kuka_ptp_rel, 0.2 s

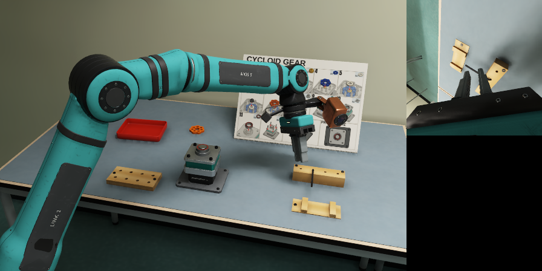R joints 48 26 79 -25 80 18, 547 -677 100, -37 -22 -90, 79 45 -43, 18. Camera -499 -557 749, 86 14 -49, 15 -99 -1

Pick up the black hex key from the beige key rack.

PTP_REL {A1 0.80, A2 0.40, A3 -1.05, A4 2.85, A5 0.97, A6 5.92}
